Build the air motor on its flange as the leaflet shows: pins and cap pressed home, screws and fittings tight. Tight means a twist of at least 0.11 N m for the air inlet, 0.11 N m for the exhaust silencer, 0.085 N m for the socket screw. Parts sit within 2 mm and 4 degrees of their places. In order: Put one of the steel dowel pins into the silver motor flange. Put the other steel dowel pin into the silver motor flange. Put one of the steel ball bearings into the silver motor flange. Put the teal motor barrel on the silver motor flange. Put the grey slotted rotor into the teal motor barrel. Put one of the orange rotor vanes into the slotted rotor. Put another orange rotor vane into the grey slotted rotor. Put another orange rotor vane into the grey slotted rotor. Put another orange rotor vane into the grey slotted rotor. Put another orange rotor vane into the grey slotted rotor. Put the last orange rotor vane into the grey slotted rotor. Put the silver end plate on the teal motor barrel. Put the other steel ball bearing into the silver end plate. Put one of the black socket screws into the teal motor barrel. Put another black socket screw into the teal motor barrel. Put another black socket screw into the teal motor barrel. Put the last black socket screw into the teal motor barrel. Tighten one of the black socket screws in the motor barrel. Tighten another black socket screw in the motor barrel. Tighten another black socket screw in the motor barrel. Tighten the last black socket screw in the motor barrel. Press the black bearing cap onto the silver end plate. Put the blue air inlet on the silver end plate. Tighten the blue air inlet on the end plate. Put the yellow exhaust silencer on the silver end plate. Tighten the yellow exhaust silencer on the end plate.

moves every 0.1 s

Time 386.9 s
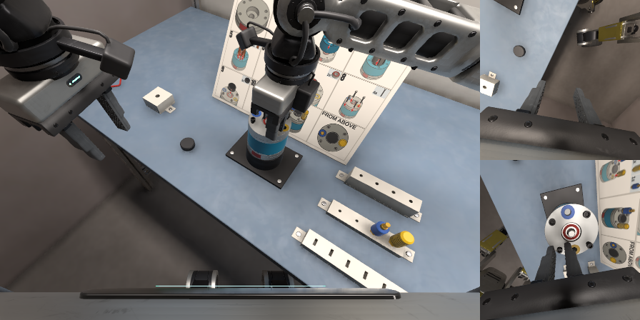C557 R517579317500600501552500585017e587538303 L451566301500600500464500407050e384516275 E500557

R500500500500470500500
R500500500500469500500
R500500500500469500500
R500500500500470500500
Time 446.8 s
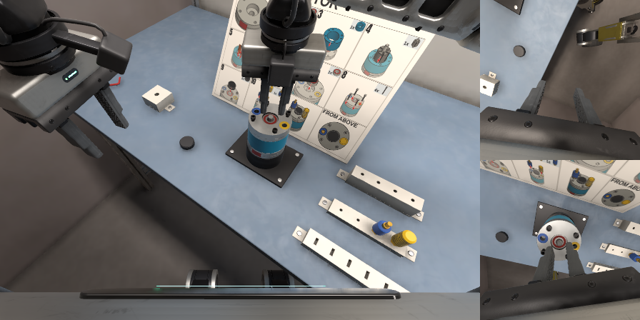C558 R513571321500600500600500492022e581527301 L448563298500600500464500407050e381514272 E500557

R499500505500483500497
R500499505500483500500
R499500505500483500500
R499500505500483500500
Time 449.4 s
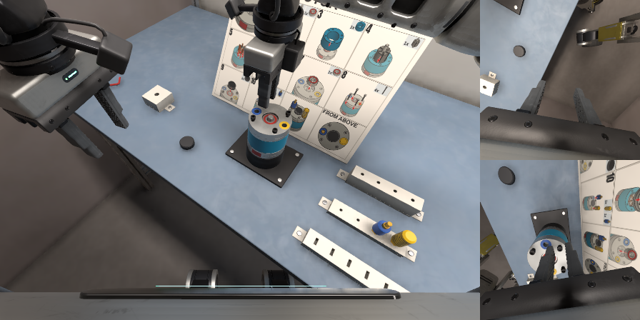C558 R511574330500600500551500586020e577528303 L448563298500600500464500407050e381514272 E500557

R499506499
R500503500
hold
hold
R501501501
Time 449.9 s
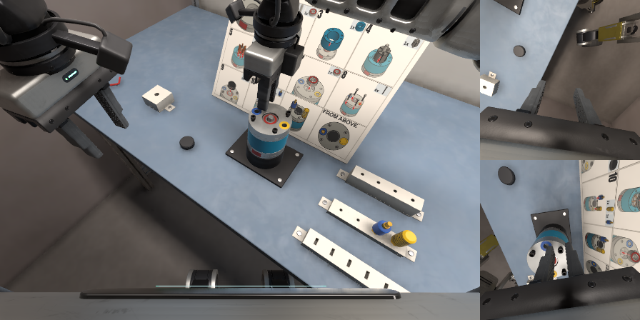C558 R511575330500600500551500586020e578529302 L448563298500600500464500407050e381514272 E500557

hold
R501501500
hold
hold
hold
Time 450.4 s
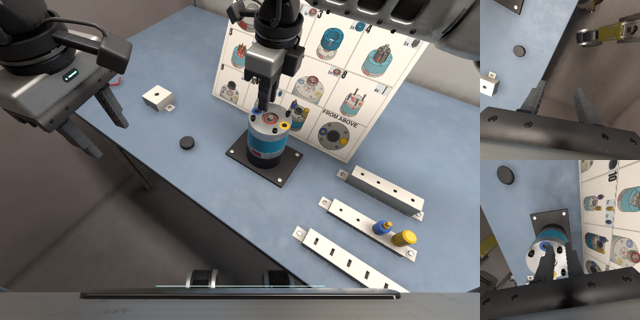C558 R511575330500600500551500586020e578529302 L448563298500600500464500407050e381514272 E500557

R500500500500500500496
hold
R500500500500500500496
hold
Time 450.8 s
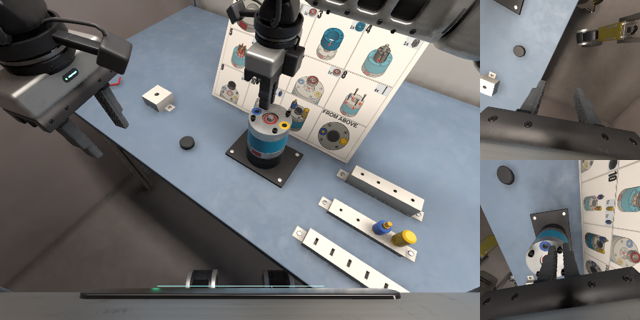C558 R511575330500600500551500586012e578529302 L448563298500600500464500407050e381514272 E500557

R500500500500500500497
hold
R500500501500500500497
hold
hold
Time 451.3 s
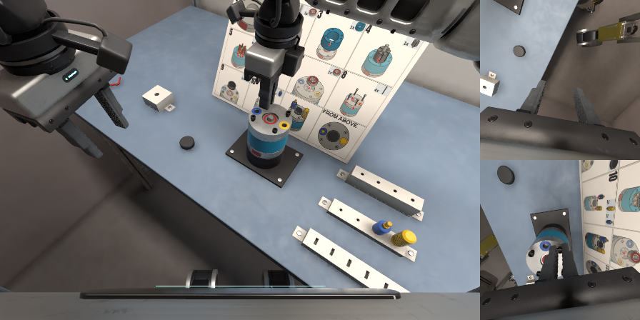C557 R515576334500600500552500585009e581530306 L451564303500600500463500407050e384514278 E500557

hold
R500500500
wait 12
R500500500500503500500
R500500500500509500500
R500500500500514500500
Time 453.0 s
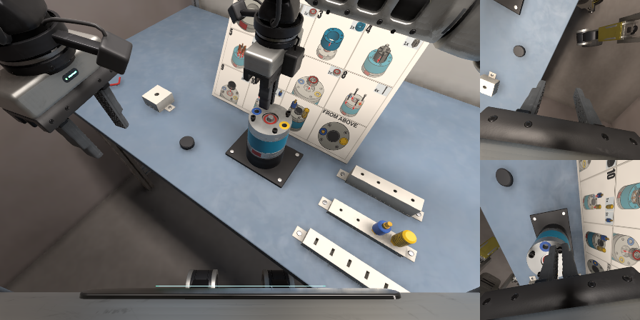C558 R511575330500600500556500583009e578529302 L448563298500600500464500407050e381514272 E500557

R500500500500515500500
R500500500500515500500
R500500500500515500500
R500500500500515500500
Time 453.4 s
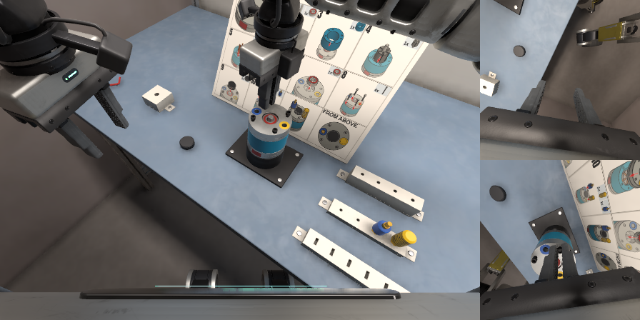C558 R511575330500600500574500568009e578529302 L448563298500600500464500407050e381514272 E500557

R500500500500515500500
R500500500500515500500
R500500500500515500500
R500500500500515500500
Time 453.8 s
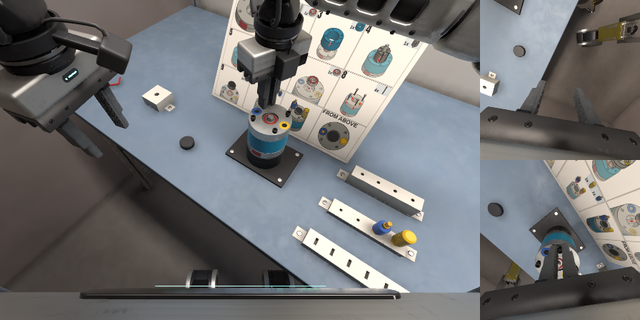C558 R511575330500600500587500549009e578529302 L448563298500600500464500407050e381514272 E500557

R500500500500515500500
R500500500500515500500
R500500500500515500500
R500500500500515500500
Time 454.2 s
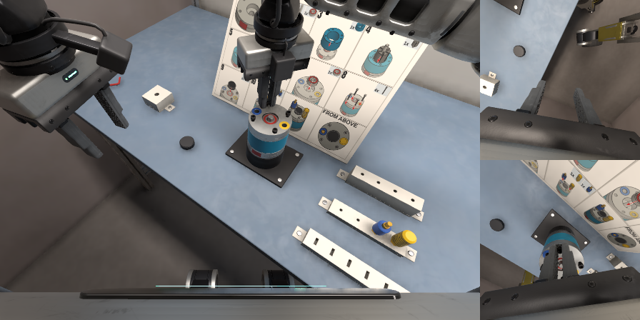C558 R511575330500600500596500527009e578530302 L448563298500600500464500407050e381514272 E500557

R500500500500515500500
R500500500500515500500
R500500500500515500500
R500500500500512500500
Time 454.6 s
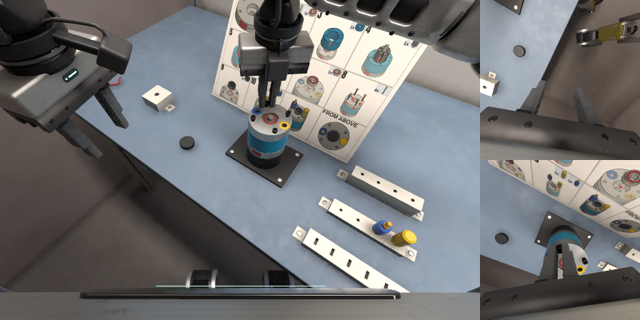C558 R511575330500600500600500504009e578530302 L448563298500600500464500407050e381514272 E500557

hold
hold
hold
R500500500500507500500
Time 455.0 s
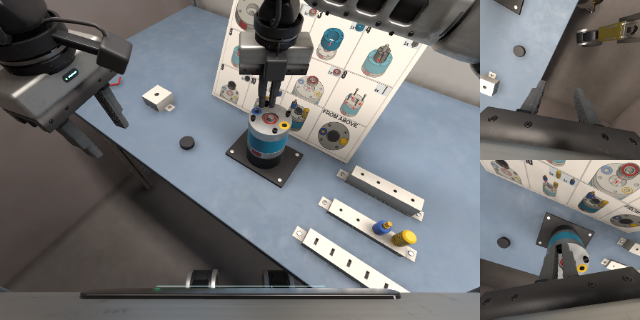C558 R511575330500600500600500499009e578530302 L448563298500600500464500407050e381514272 E500557

R500500500500519500500
R500500500500528500500
R500500500500531500500
R500500500500530500500
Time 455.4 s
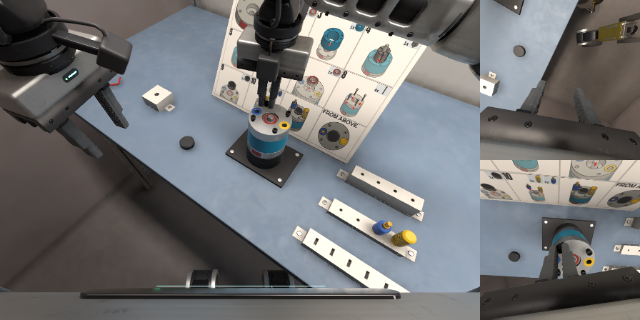C558 R511575330500600500593500463009e578530302 L448563298500600500464500407050e381514272 E500557

R500500500500530500500
R500500500500531500500
R500500500500531500500
R500500500500530500500
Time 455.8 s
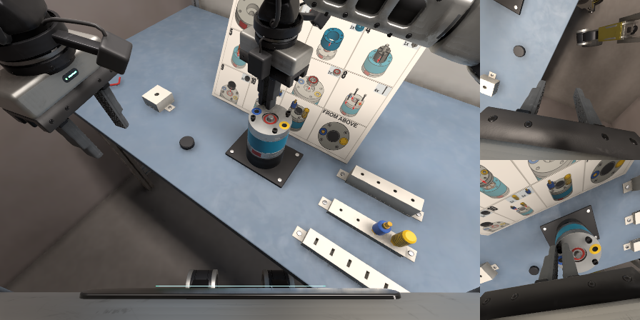C558 R511575330500600500567500425009e577531302 L448563298500600500464500407050e381514272 E500557

R500500500500530500500
R500500500500530500500
R500500500500530500500
R500500500500524501500
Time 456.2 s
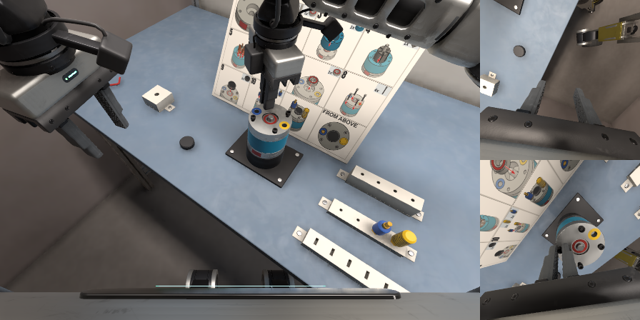C558 R512575330500600500527500404009e577531302 L448563298500600500464500407050e381514272 E500557

hold
R500500500500503500500
hold
hold
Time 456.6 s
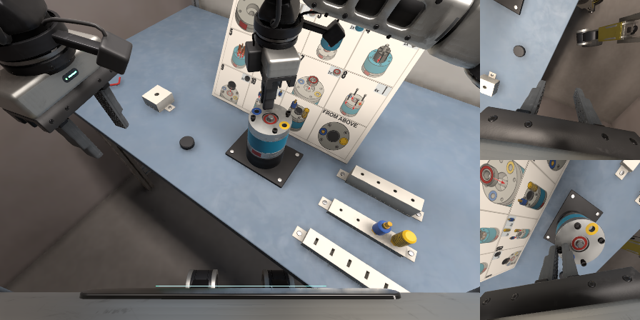C558 R512575330500600500516500401009e577532302 L448563298500600500464500407050e381514272 E500557

R500500500500500500507
hold
hold
hold
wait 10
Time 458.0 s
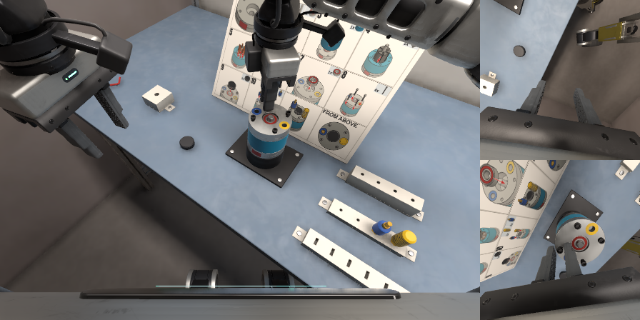C558 R511575330500600500516500401016e577532302 L448563298500600500464500407050e381514272 E500557

R500500500500493500500
R500500500500481500500
R500500500500472500500
R500500500500469500500
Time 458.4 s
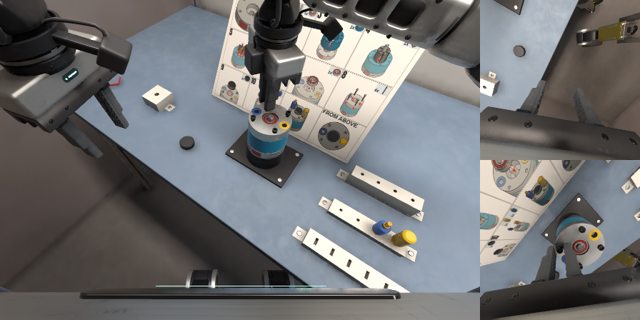C558 R511575330500600500540500408016e577531302 L448563298500600500464500407050e381514272 E500557

R500500500500470500500
R500500500500470500500
R500500500500469500500
R500500500500469500500
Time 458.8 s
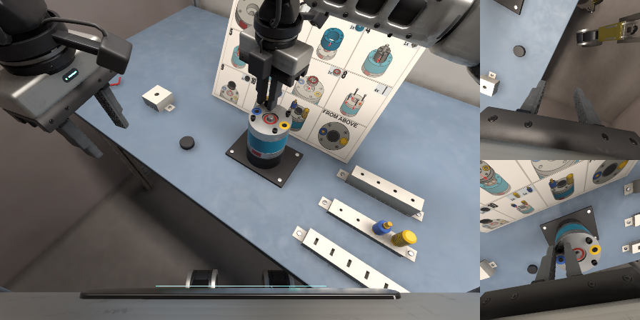C558 R511575330499600500577500436016e577531302 L448563298500600500464500407050e381514272 E500557

R500500500500470500500
R501500500500470500500
R501500500500470500500
R500500500500470500500
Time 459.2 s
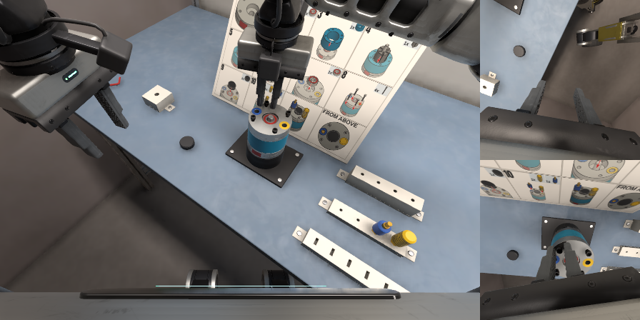C558 R512575330500600500597500477016e578530302 L448563298500600500464500407050e381514272 E500557

R499500500500469500500
R499500500500469500500
R500500500500470500500
R500500500500470500500
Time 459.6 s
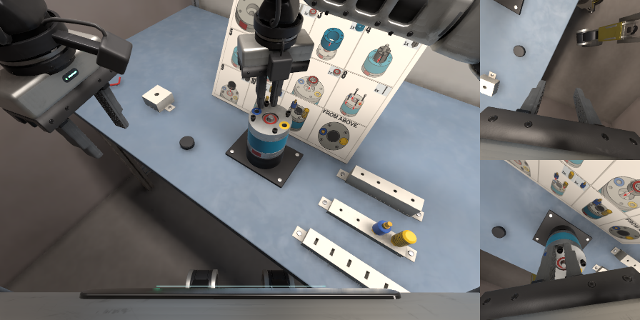C558 R511575330500600500597500524016e578530302 L448563298500600500464500407050e381514272 E500557

R500500500500470500500
R500500500500469501500
R500500500500469501500
R500500500500470500500
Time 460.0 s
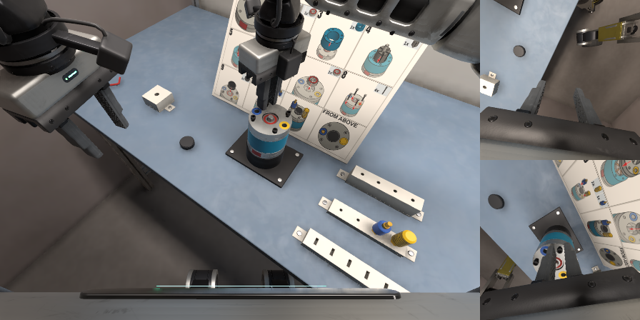C558 R511575330499600499576501565016e578530302 L448563298500600500464500407050e381514272 E500557

R500500500500470500500
R500500500500470500500
R500500500501470500500
R500500500501469500500
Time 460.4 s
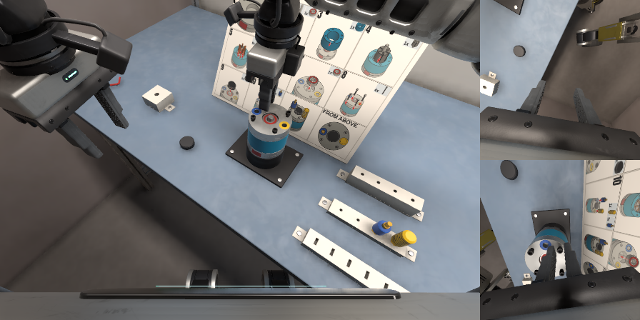C558 R511575330500600500539500592016e578529302 L448563298500600500464500407050e381514272 E500557

R500500500500469500500
R500500500500470500500
R500500500500470500500
R500500500500477500500
